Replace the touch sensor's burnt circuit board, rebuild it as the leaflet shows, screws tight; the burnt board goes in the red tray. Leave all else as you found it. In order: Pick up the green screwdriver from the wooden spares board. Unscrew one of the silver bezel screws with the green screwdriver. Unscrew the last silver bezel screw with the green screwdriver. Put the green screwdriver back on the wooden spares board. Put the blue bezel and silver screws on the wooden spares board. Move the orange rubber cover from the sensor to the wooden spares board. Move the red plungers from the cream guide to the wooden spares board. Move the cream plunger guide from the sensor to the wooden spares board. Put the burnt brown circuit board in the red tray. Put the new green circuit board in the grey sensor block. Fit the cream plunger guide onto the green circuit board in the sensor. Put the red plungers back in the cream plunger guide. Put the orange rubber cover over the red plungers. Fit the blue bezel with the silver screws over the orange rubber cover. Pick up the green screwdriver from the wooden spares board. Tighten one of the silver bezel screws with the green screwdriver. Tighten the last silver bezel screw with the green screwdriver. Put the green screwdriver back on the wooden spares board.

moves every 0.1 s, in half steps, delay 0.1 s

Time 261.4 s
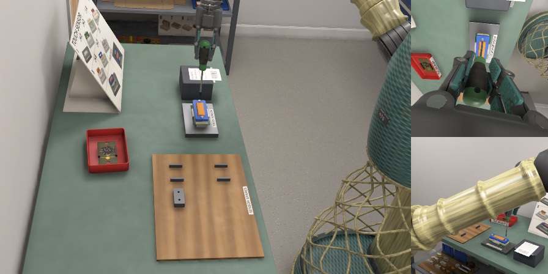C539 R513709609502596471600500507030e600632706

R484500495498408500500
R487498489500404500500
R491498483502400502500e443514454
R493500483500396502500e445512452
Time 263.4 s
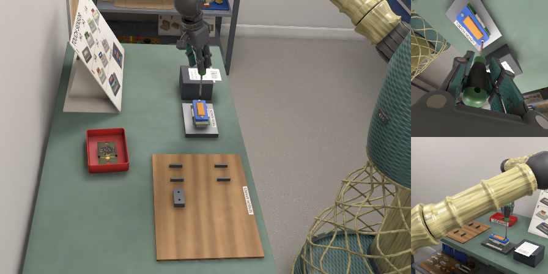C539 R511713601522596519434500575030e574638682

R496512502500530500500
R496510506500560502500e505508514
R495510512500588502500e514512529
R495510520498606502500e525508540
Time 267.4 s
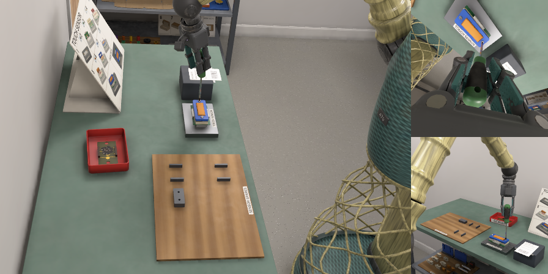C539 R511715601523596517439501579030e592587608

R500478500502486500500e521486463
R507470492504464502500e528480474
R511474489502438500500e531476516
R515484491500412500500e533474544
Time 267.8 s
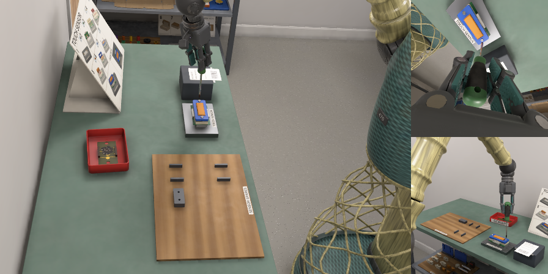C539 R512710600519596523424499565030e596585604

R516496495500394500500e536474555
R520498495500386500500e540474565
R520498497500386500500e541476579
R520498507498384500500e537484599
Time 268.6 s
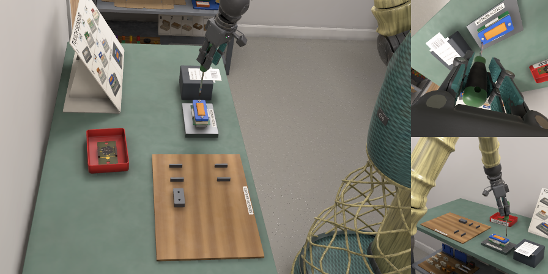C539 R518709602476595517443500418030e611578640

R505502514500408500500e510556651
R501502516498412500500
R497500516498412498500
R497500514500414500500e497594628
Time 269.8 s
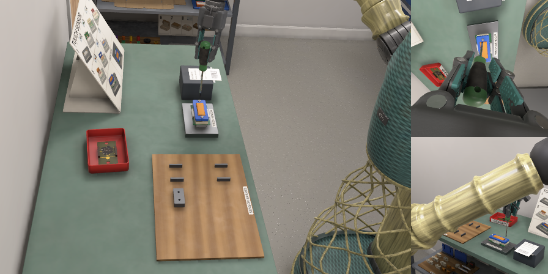C539 R515709609493596472597500476030e606625705

R486502497500412500500
R484502493500408500500e449532478
R487498491500406500500e444528468
R487498489500402500500
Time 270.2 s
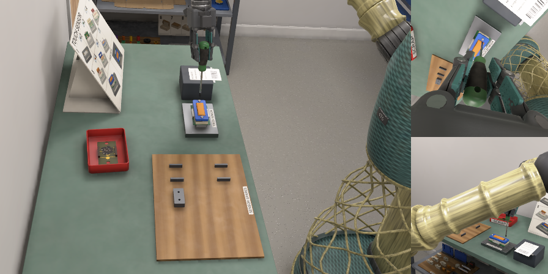C539 R512709608515596475586500551030e593634701

R489500485500398500500
R491500483500394500500
R495500482500388500500e449508448
R499498480500386500500e455508453
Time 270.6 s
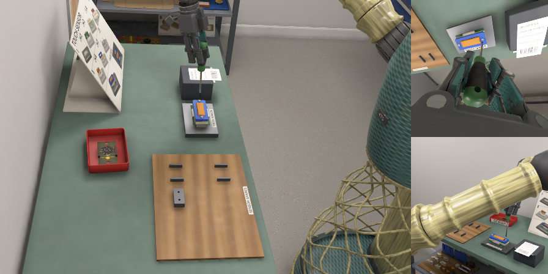C539 R510709605529596493522500598030e581636690

R503500480500386500500e465502457
R507500482500392500500e474500466
R509498487500408500500e485500479
R507496490500436500500e493500489
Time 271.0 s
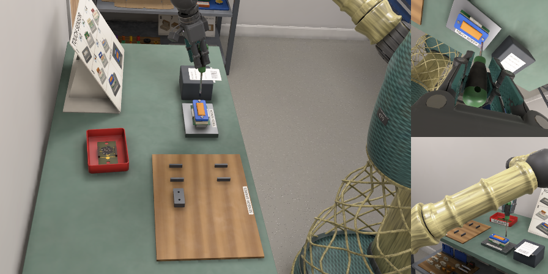C539 R511709601525596516445500584030e575636682

R504498494500468500500e498498496
hold
hold
R500514500
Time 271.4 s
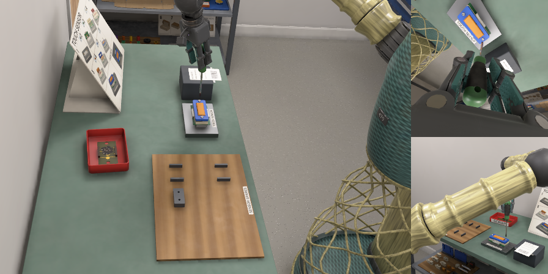C539 R511709601522596519434500575030e575636681

R500526498
R498528498
R502522500500504502500
R502512504500530502500
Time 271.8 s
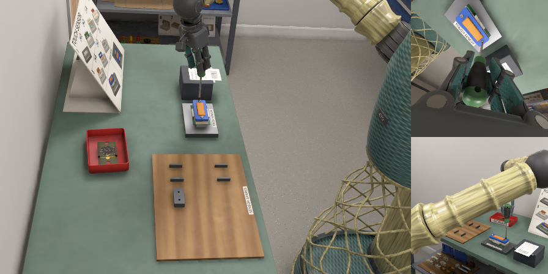C539 R511714601522596519434500576030e574637681

R495510508500560500500e503510512
R491512511500588498500e510512523
R493512516500608498500e522506534
R501510518500614502500e537504549
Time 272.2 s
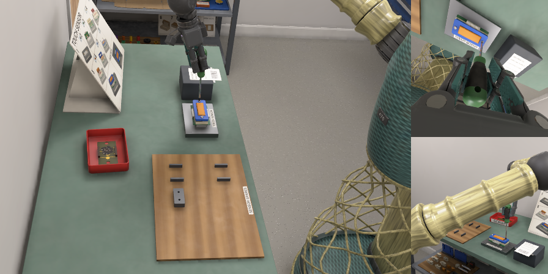C539 R509714603529595506480500598030e575638684

R507510521500614502500
R507512519500610500500
R509512515500608498500e553492552
R511512509502604498500e553494550
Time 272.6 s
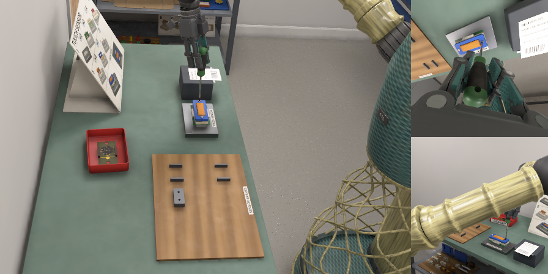C539 R511714607521596479568501573030e587637698

R516512507502602500500e553490544
R514512505500598498500e552484536
R514512501500592498500e547476523
R516512499500588498500e541466511
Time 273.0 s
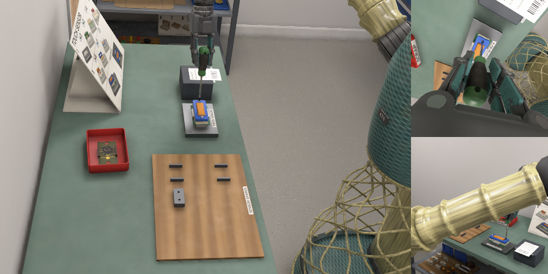C539 R514714609501596471600501508030e599633706

R516512495500588498500e536456500
R513512493500586496500e527448486
R512512495498584496500e520438467
R511512493498582496500e517424453
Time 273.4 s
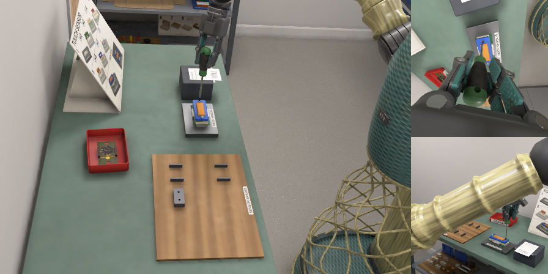C539 R517714608482595475584502446030e607621704

R511512489500582496500e509412432
R507510486500582494500e500406410
R507510484500582494500e497404394
R505510486498584494500e494410379
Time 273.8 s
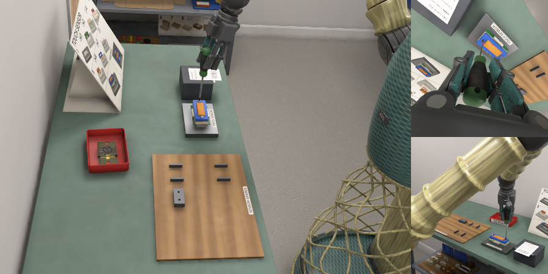C539 R518714606470595489537501407030e610600686

R503510484498586494500e489418367
R501510484498588494500e486428359
R501510484498590496500e484442357
R497508482498596496500e480458358
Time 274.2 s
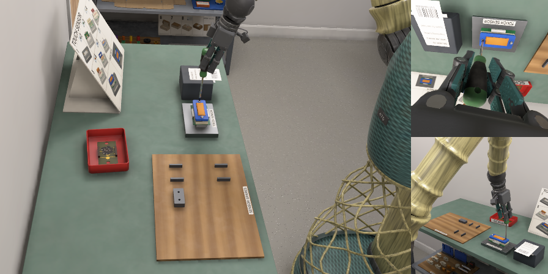C539 R519715603470595509472500404030e609583655

R493508485496604496500e474474358
R489508485496612498500e471490368
R485508487498616500500e466504379
R484508493498618502500e463512393
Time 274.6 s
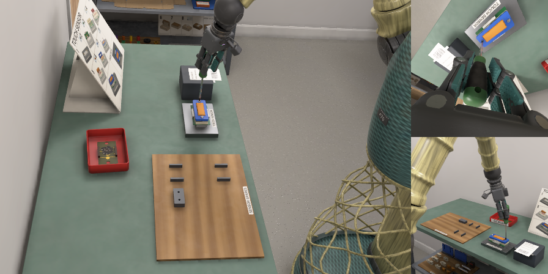C539 R517715600485595526416501446030e606579632

R482508495500618504500e462518411
R482508503500618504500e461524425
R484508505502618504500e464528437
R487508509502608504500e469526454
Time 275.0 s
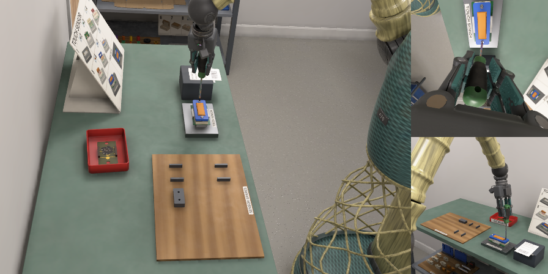C539 R512715600514596526409502542030e596585611

R489508507504588502500
R494508506504562502500e485512459
R498508502504530502500e496506468
Re501502482
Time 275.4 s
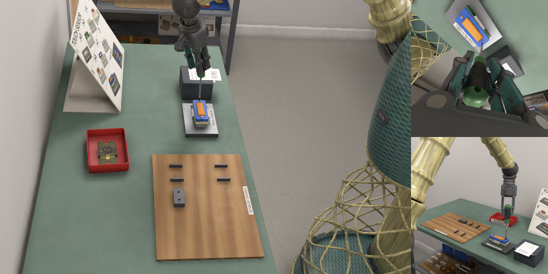C539 R511715601524595517438501579030e592588604

hold
hold
R502492504500496502500
R502478502500486502500
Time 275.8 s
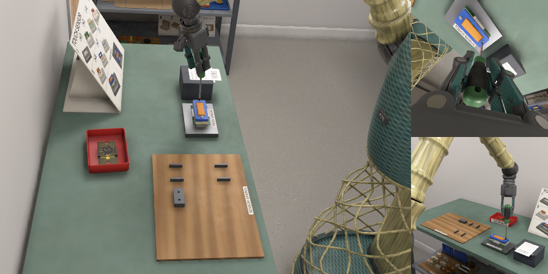C539 R511715601523596518438501578030e593587604

R506468496502464502500
R511472489502438500500e529476512
R515484487500412500500e532474528
R517496493500394500500e537472545
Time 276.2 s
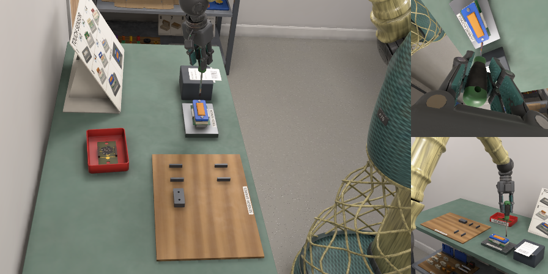C539 R513709600512596527410500543030e600582607

R518500499500386500500e540472561
R520498501500384500500e541476581
R520498503500386500500e537482599
R518500507500386500500e534492617
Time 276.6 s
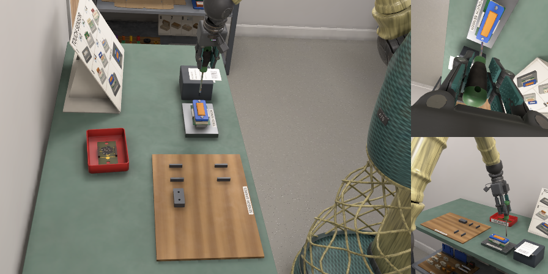C539 R517709600487595527409500458030e608577624

R513500515498390500500e527506634
R509500515498394498500e522524648
R505500512500402498500e514540651
R503502514500408500500e510554651
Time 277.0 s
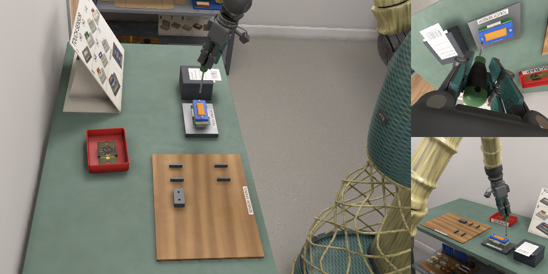C539 R519709603473596512461500408030e612579646

R501500514500412500500e506568649
R501502514500412500500e500584644
R497502512500414500500e497594634
R493500514498416500500e492600620
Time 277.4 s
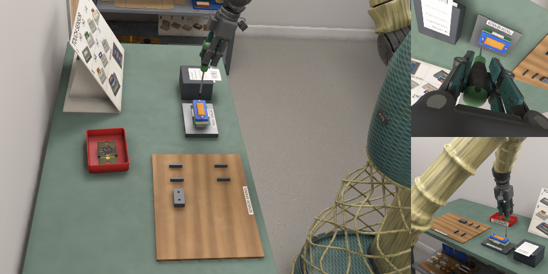C539 R519709606472596493527501404030e612594679

R493500510500416500500e489602601
R491500507500416500500
R489502507500418500500
R488500505500418500500
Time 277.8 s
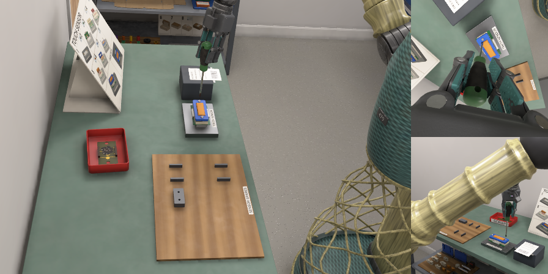C539 R517709609484596476583500445030e608619703

R488500501500416500500e468566526
R486500499500414500500e461558513
R484500499498412500500
R484500497498410500500
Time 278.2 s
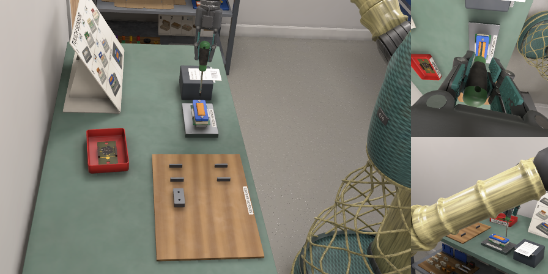C539 R513709609502596471600500507030e600632705

R489500491500408502500
R489498489500404502500e444518462
R489498487500400500500e443518456
R491500485500396500500e443512450
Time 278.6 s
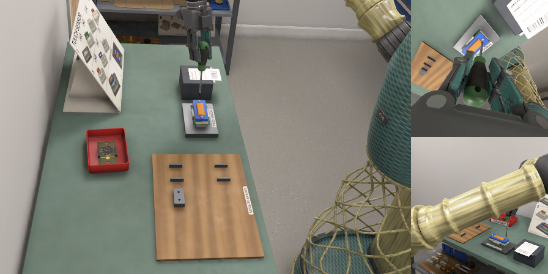C539 R511709607521596480570500572030e588636698

R491500483500390500500e446506446
R495498480500388500500e450502444
R504500476502386502500e457502449
R508500478502384502500e469500458
